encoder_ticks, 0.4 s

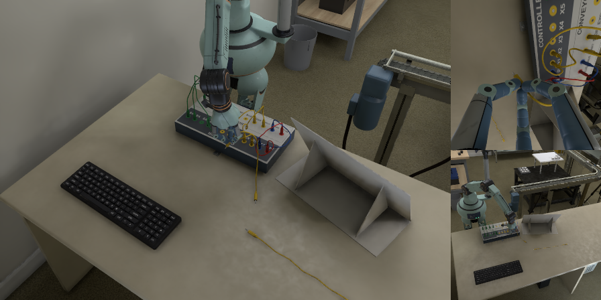R joints -29 50 76 10 55 -117, 484 328 165, -17 12 -98, -74 63 21, 8, tips 0 -19 148, 7 -3 141, -8 -4 141. Torso joints 313. Base. Camera 1338 881 1147, -58 -39 -71, -56 83 0
1717,2622,2910,2166,2679,717,8,0,-19,148,7,-3,141,-8,-4,141,313,0,0,2048

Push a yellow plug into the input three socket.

1779,2639,2953,2348,2843,419,11,0,-18,147,-10,-6,130,10,-6,130,312,0,0,2048
